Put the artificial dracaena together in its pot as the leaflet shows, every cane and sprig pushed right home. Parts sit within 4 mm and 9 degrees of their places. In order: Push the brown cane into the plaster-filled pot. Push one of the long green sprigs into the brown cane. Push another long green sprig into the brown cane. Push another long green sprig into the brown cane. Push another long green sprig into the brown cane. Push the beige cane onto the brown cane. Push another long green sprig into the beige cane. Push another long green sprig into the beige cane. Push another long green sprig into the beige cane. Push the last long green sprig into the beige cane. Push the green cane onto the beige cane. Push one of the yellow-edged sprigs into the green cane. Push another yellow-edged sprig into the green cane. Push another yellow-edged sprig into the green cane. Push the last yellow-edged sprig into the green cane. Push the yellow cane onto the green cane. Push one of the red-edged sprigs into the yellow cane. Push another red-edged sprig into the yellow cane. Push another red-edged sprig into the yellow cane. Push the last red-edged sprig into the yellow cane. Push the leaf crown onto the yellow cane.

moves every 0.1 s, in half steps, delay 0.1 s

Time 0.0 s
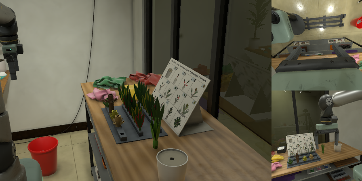C522 R375590532500600500471500596110e394518444

hold
B500505500
B500517500
B500532500
B500545500
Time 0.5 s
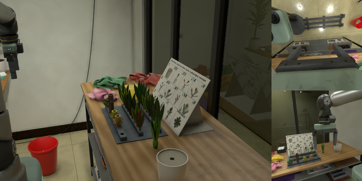C522 R374590536500600500471500596110e394518447

B500553500
B500555500
B500551500
B500542500
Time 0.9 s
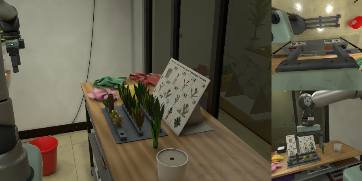C522 R367590559500600500471500596110e387518468

B500528500
B500513500
hold
hold
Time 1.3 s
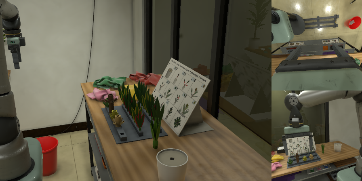C522 R364590569500600500471500596110e383518482

hold
hold
hold
R510504503500500500460
R521510506500500500460
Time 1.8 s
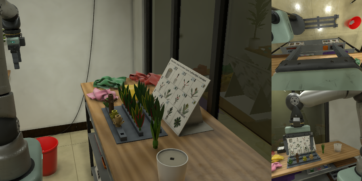C522 R364590568500600500471500596110e383518481

R539520512500500500460
R555528516500500500476
R573538523
R587544527
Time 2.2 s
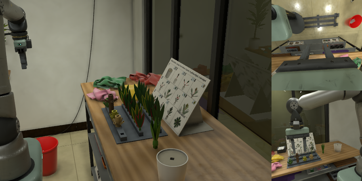C522 R373594571500600500471500596046e385519483

R592546530
R593546528
R592544530
R594542531
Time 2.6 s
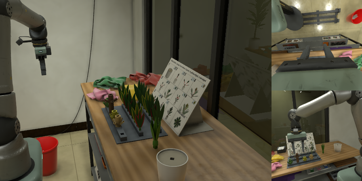C522 R392604577500600500471500596046e388521490

R594542531
R594544531
R594542531
R594542531
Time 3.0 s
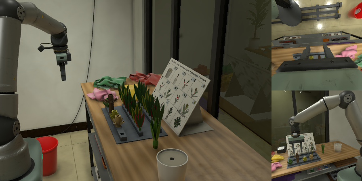C522 R413614584500600500471500596046e394526501

R594540531e532536552
R596540532
R595540529
R595540529
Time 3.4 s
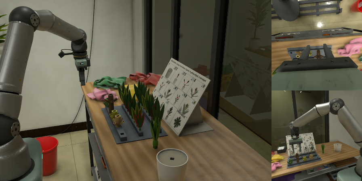C522 R434623592500600500471500596046e402534513

R594542531
R590542529
R580538524
R562532519
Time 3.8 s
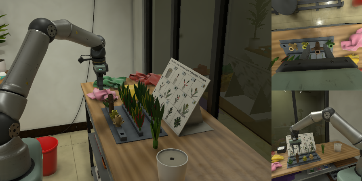C522 R455632598500600500471500596046e414546523

R540526513
R521520506
R510510503
hold
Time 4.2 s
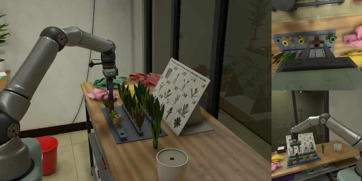C522 R465638601500600500471500596046e420553527

hold
hold
R500506500500502500500
R500516500
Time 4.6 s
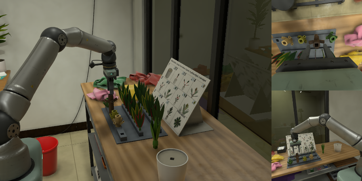C522 R465638601500600500471500596046e420554527

R500528500
R499534502
R500530500
R500520500
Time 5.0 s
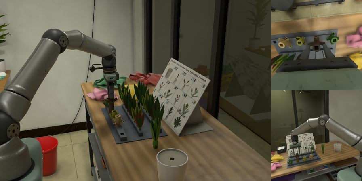C522 R465645602500600500472500596046e421556528

R500510500
hold
hold
R500500500500500500460
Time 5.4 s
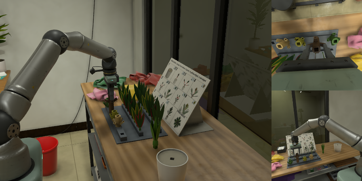C522 R465647602500600500472500596046e421557529

R500500500500500500460
R500500500500500500463
hold
hold
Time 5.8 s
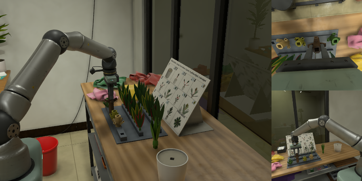C522 R465647601500600500472500596026e421557529

hold
R500490500
R500476500
R501458498
R502444492500502500500
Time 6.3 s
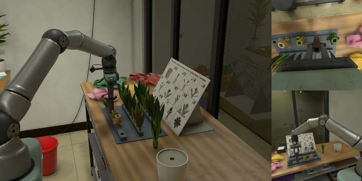C522 R465643601500600500472500596026e421556528

R512436470498506499500
R522434446497508501500
R530442426499510502500
R536452413497510501500
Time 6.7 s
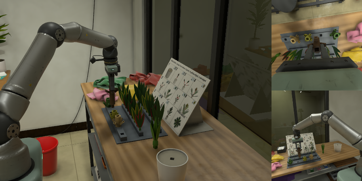C522 R469629593500600499477501597026e420548523

R540464406497510501500
R543470403497510501500
R544474401497510501500
R543480403497510501500
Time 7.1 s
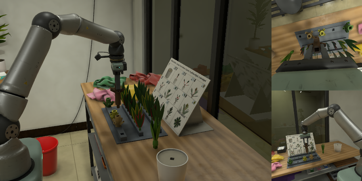C522 R478622572499600498484502599026e420538510

R543484403499510502500
R546484402500510500500
R547486401500510500500e501480462
R546488402498510499500
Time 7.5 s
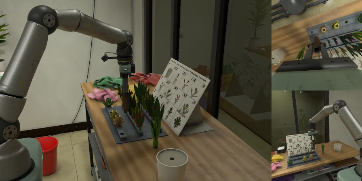C522 R488618550499600498492502600026e422531499

R548490403498510499500
R549490401500510500500
R549492401500510500500
R548492403500510500500
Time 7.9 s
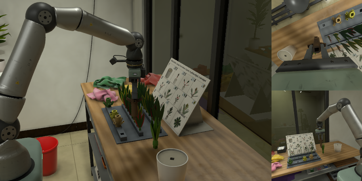C522 R499616528498600498500502600026e423528491

R548494403500510500500
R549496401500510500500
R550496404500510500500
R550496404500510500500
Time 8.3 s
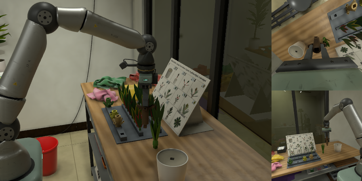C522 R510615507498600498507502600026e427528485

R551498402501510498500
R551500402501512498500
R550502404501512498500
R548506408501512498500
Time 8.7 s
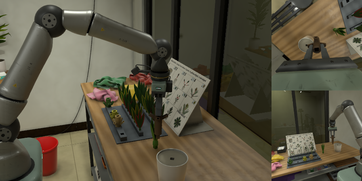C522 R521615485499600499516501599026e434530479

R544510417501512498500
R536516433501512498500
R523522458499510497500
R510524480498506499500
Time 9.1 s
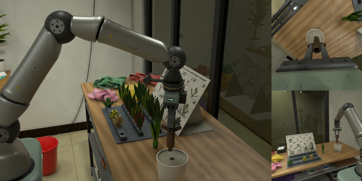C522 R530618469500600500525500597026e443533474

R503522495
R501514498
hold
hold
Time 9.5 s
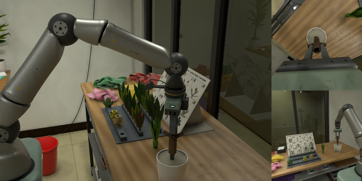C522 R531622467500600500526500596026e445535474

R500500500
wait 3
R500502500
R499504497501500498500
R499508497
R499508497
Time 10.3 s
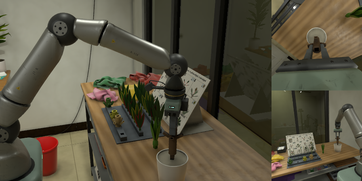C522 R530622467500600500526500596026e445535474

R500510500
R500508500
R500508500
R500510500
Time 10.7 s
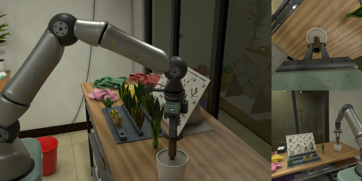C522 R530625467500600500526500596026e445535474

R500510500
R500508500
R500508500
R500510500
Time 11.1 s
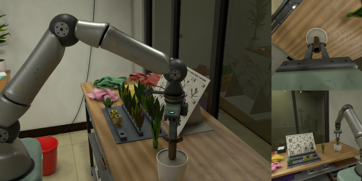C522 R530627467500600500526500596026e446536474

R500510500
R500508500
R500506500
hold
hold
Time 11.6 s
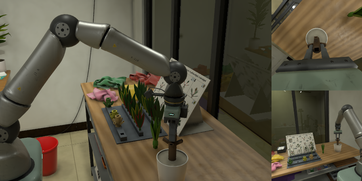C522 R530628467500600500526500596026e446536474

R500502500500500500515
R500500500500500500514
hold
hold
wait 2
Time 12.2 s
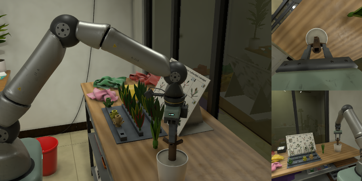C522 R530628467500600500526500596040e446536474

hold
R500488500
R500476500e493496505
R500460500
R500450504500498500500
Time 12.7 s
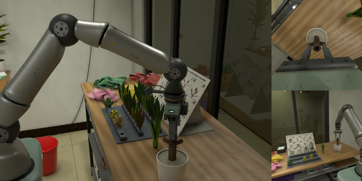C522 R530625467500600500526500596040e446536475

R497454519501494498500
R495466542499492497500
R491482572500488496500
R488494592499484493500
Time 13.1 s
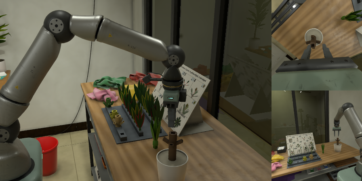C522 R530616473502600500522499598040e442533476

R485506602499484493500
R484514608500486496480
R486516609499484493500
R486516609499484493500
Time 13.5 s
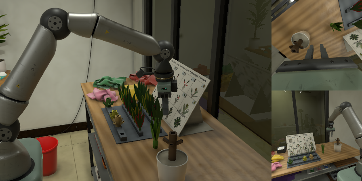C522 R526617496507600500510499600020e437532482

R484518608501486494500
R487520607501486494500
R484520608502484492500
R484520608502486492500
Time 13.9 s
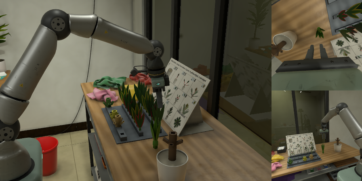C522 R523621521512599501498499600020e435534490

R483520610501486494500
R485518611501486494500
R484518608502486492500e492526552
R482516607502486492500
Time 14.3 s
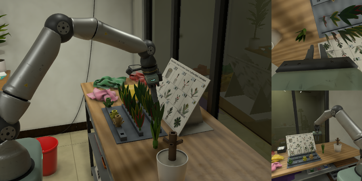C522 R519626545517598503487499599020e434538500

R482516609502486492500
R486516605502486492500
R486516591502488492500
R488514574501490494500
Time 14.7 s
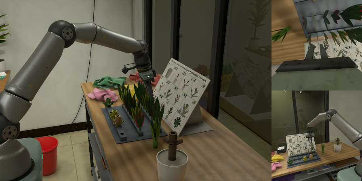C522 R516629568522597506477499597020e433545511

R494512548500492496500
R500512527
R501508512
hold
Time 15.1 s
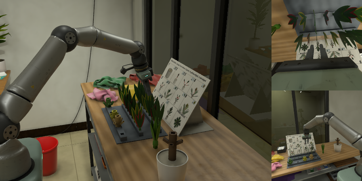C522 R514632578525597507472500596020e433551517

hold
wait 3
R501500498
hold
R501500498
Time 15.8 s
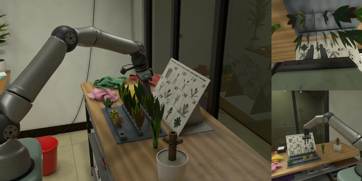C522 R514632578525597507472500596020e433551517

hold
hold
R502510501
R505522503
R512542504
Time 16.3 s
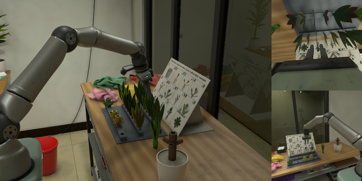C522 R515634578525597507472500596020e434551517

R516558504
R518566504
R515562505
R511546505501498498500
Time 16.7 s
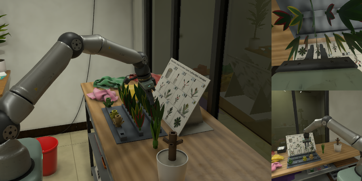C522 R518646579524597507473500596020e438558520

R507528504
R502512501
R500504500
hold
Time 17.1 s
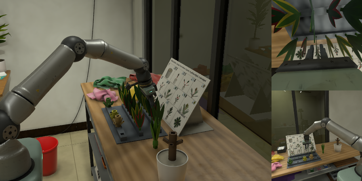C522 R519652579525596508472500596020e440561521

R500500500500500500480
hold
hold
R500500500
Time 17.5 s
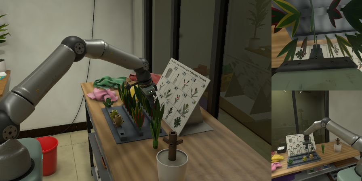C522 R519652579525596508472500596002e440561521

hold
hold
R500488500
R500476500
R500458500499500502500
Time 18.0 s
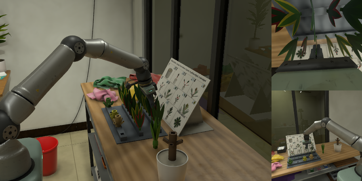C522 R519650579525596508472500596002e439561521

R498444499498502504500
R487426494496502504500
R480412486492504507500
R473406469485508508500
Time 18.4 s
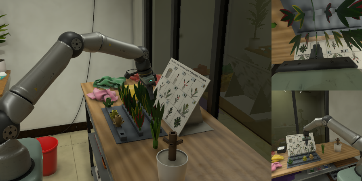C522 R518636578523597505473501596002e438557519

R470410452479510507500
R481420430471512504500
R498434410467514504500
R516454396465516503500
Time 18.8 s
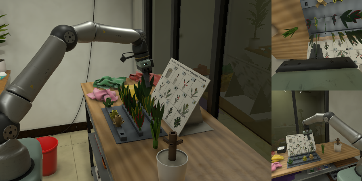C522 R513617566519597487480517597002e433550516

R529466392464518500500
R541480391464516500500
R548490390465516498500
R551496392466516497500
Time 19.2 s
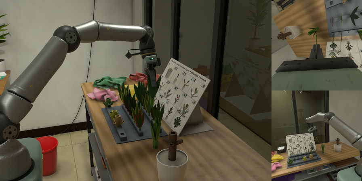C522 R520611542515591460492541591002e436551515

R552500394466514497500
R553506397466514497500
R551510398466514497500
R546516402464514496500e537550507
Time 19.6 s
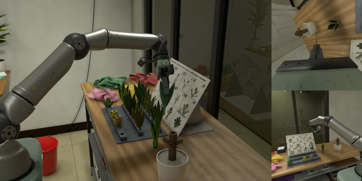C522 R532611519511577437503563578002e444558514

R538518410464514496500e531552509
R525518423469512496500
R511518436472508497500
R502516456479506498500
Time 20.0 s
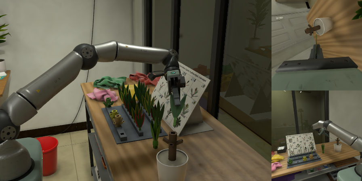C522 R539615500506559419512580559002e451568515

R498514472487504498500
R495510482494502499500
R496506489
hold
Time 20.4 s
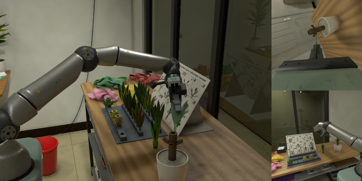C522 R539618494504551414514585551002e452570517

R499500497
hold
hold
hold
R500502496
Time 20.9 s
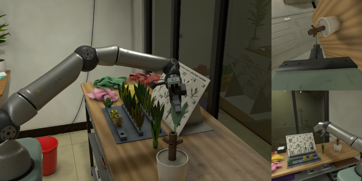C522 R538618493504551414514585551002e452570517

R497502492
R496504489
R497504492
R497504492
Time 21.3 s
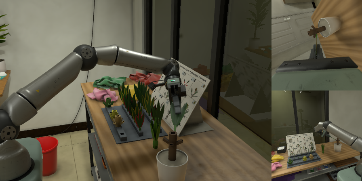C522 R538618492504551414514585551002e451569517

R497504492
R497504492
R500506491
R500506491
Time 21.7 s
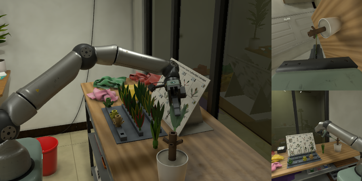C522 R537619490504551414514585551002e450568517

R497506492
R497504492
R497504492
R499504493
